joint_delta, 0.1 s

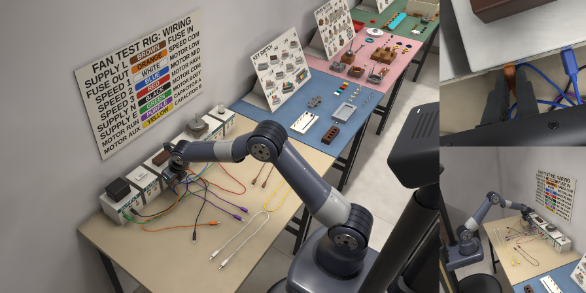R joints -10 56 59 -6 42 14, 717 105 854, 40 0 -92, 0 -100 0, 11. Torso joints 448. Base. Camera -7 726 1906, 45 -58 -68, -79 -61 0

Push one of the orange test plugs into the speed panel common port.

R500497508497496503490 B500500500
